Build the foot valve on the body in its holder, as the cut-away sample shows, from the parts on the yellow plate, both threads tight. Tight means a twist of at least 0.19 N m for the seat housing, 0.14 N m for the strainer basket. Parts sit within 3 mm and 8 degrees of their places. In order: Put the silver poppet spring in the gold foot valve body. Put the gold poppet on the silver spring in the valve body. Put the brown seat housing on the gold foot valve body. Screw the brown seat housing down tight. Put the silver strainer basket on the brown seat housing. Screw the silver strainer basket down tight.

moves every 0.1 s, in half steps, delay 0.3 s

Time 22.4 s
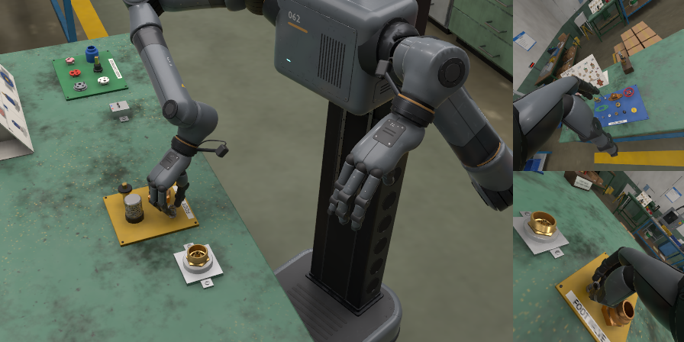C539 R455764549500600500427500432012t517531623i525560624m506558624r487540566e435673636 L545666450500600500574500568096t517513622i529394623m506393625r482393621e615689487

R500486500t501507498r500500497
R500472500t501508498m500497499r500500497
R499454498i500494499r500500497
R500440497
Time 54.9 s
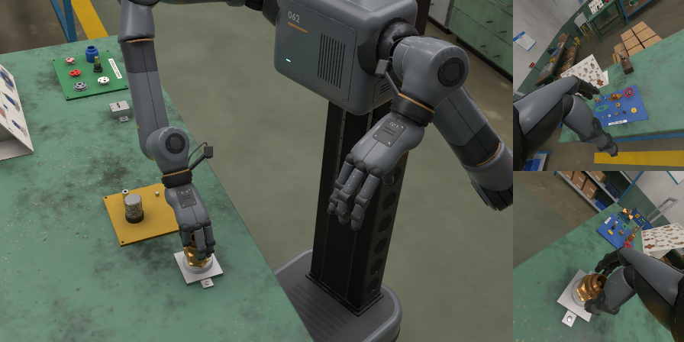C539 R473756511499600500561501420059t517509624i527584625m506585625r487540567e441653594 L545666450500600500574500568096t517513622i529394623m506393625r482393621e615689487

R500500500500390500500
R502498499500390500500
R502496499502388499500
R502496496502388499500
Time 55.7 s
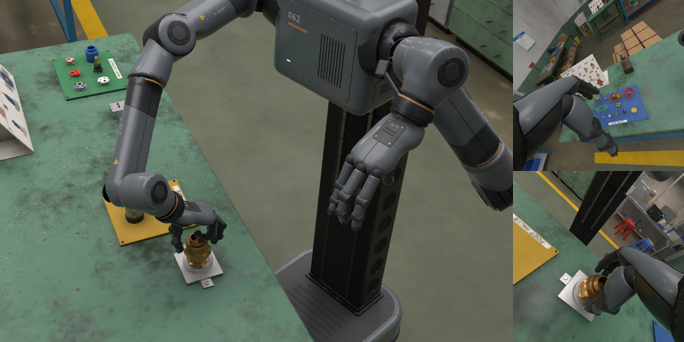C539 R472756511501600500575500566059t517509624i527584625m506585625r487540567e464668567 L545666450500600500573500568096t517513622i529394623m506393625r482393621e615689487

R502498499500390500500
R502498499501388502500e515458487
R502498499500388503500
R502498499500390500500e489444505
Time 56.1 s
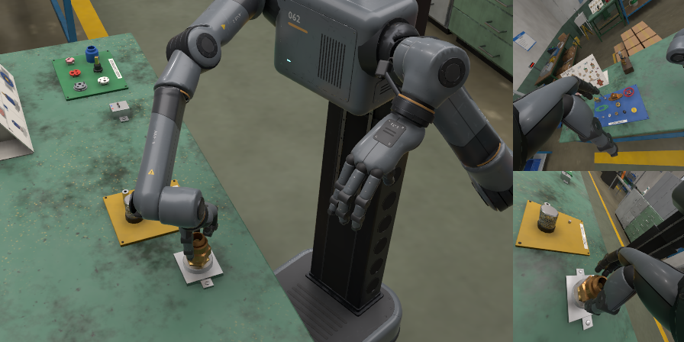C539 R472756511500600500494500600059t517509624i527584625m506585625r487540567e473666561 L545666450500600500573500568096t517513622i529394623m506393625r482393621e615689487

R500500500500390500500
R500500497500394500500e485448511
R502498499500410500500e479460515
R503498500500432500500e477474516
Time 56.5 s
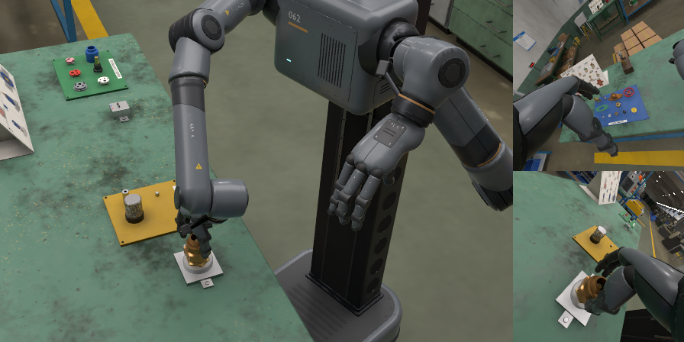C539 R472756511500600500430500571059t517509624i527584625m506585625r487540567e471654561 L545667450500600500574500568096t517513622i529394623m506393625r482393621e615689486

R502498499500456500500
R502498499500476500500
R500500500500490500500
hold
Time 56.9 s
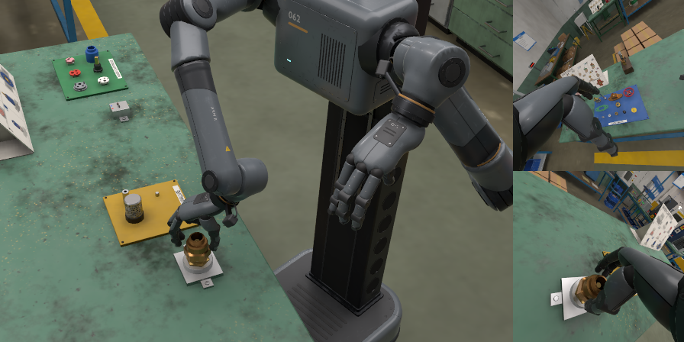C539 R473755511500600500401500515059t517509624i527584625m506585625r487540567e468647564 L545666450500600500574500568096t517513622i529394623m506393625r482393621e615689487

hold
hold
R500500500t500506500i499494500m500494500
Rt500511500i499489500m500489500
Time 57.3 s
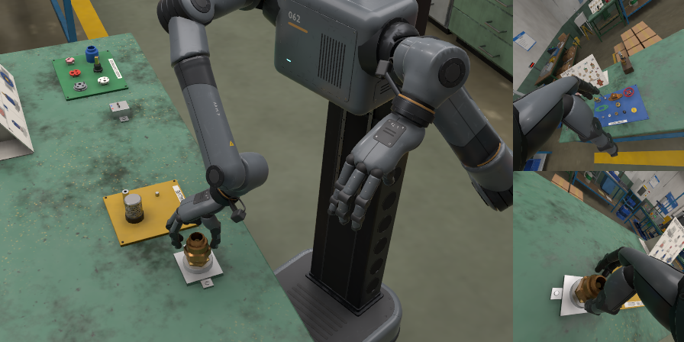C539 R473755511500600500401500510059t517509624i527584625m506585625r487540567e467647564 L545666450500600500574500568096t517513622i529394623m506393625r482393621e615689487

Rt500504500i500498500m500499500 L500500500
Rt501511499i500496500m500496499r500500498
Rt501518497i500493499m500494498r500500497
Rt502524495i499489498m500489497r500500497
Rr500500497
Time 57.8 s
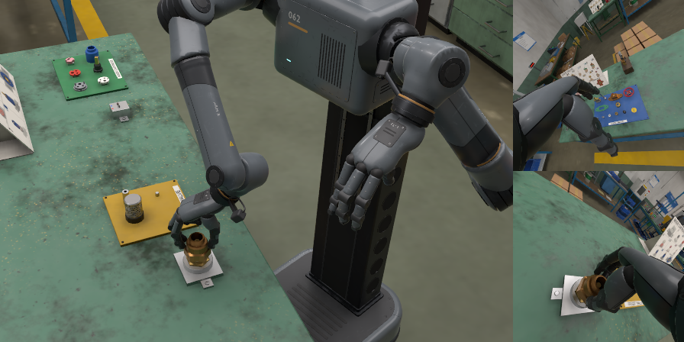C539 R473755511500600500401500511047t517515624i526578625m506579625r487540566e467647564 L545666450500600500574500568096t517513622i529394623m506393625r482393621e615689487

Rt502524495i499488498m500489498r500500497
R496500501498504501500r500500497
R496500501498514501500t502524494i499488498r500500497
R496500501500532500500r500500497 L498500501
R496502501500554500500t503523495i499490498m500492498
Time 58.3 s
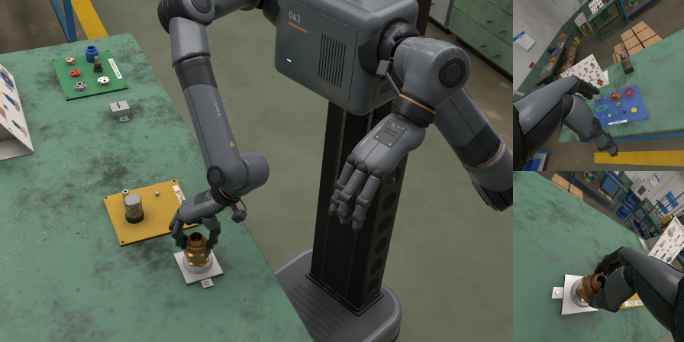C539 R473755511500600500401500511039t517519623i526574624m506574624r487540562e468647564 L545666450500600500573500568096t517513622i529394623m506393625r482393621e615689487

R496502501500574500500t504521496i499491499r500501498
R496502501500594500500t504520496m500493498
R497502502500606500500t504519496i499492499r500501499
R497504502500610500500t504517497i499493499m500494499r500501499
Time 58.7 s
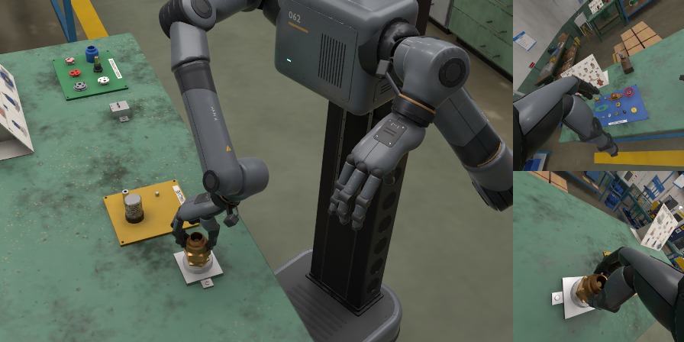C539 R473755511500600499411500546039t515519623i526574624m506574624r487541558e469653563 L545666450500600500574500568096t517513622i529394623m506393625r482393621e615689487

R497504502500610500500t503516497i499494499m500495499r500501499
R497502502500610500500t503515498r500501499
R497502502500610500500t503514498m500496499
R497504502500612500500
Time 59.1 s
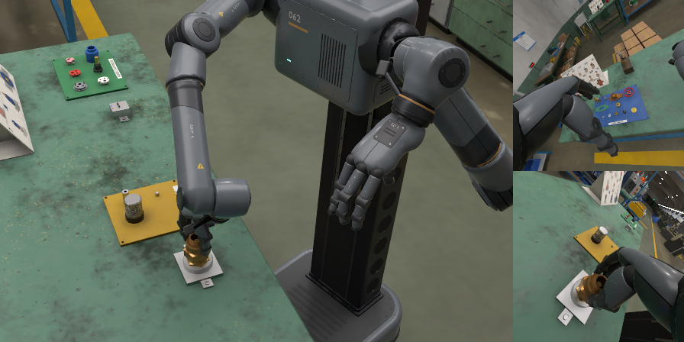C539 R473755511500600500461500592039t516519623i526574625m506574624r487542557e471667562 L545666450500600500574500568096t517513622i529394623m506393625r482393621e615689487

R497502502500612500500i500494499
R497502502500610500500
R497502502499610498500
R497502502499610498500t503515497m500495499
